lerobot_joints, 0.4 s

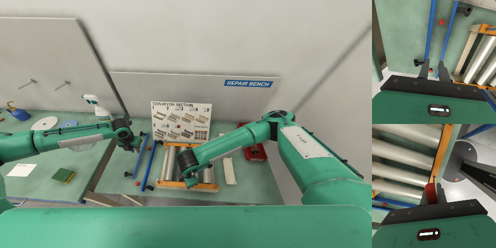R joints 70 18 -109 123 -120 81 -1, 322 -7 1034, 0 0 -100, -93 -38 0, 15. L joints 70 58 -98 113 69 -71 55, 485 289 1031, 1 -1 -100, -7 -100 1, 24. Torso joints 887. Base. Camera 134 1 1674, 65 -1 -76, -1 -100 0
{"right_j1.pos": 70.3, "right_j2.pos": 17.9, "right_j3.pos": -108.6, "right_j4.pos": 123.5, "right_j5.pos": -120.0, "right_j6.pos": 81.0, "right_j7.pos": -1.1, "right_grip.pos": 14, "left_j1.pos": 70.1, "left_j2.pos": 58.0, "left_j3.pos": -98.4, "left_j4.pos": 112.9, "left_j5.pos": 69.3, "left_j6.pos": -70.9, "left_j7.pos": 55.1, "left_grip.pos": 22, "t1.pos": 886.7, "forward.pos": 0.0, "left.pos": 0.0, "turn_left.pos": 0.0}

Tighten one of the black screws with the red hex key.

{"right_j1.pos": 79.6, "right_j2.pos": 14.1, "right_j3.pos": -116.5, "right_j4.pos": 123.6, "right_j5.pos": -115.9, "right_j6.pos": 72.3, "right_j7.pos": -51.7, "right_grip.pos": 0, "left_j1.pos": 70.1, "left_j2.pos": 58.0, "left_j3.pos": -98.3, "left_j4.pos": 112.9, "left_j5.pos": 69.3, "left_j6.pos": -70.9, "left_j7.pos": 55.1, "left_grip.pos": 22, "t1.pos": 886.6, "forward.pos": 0.0, "left.pos": 0.0, "turn_left.pos": 0.0}
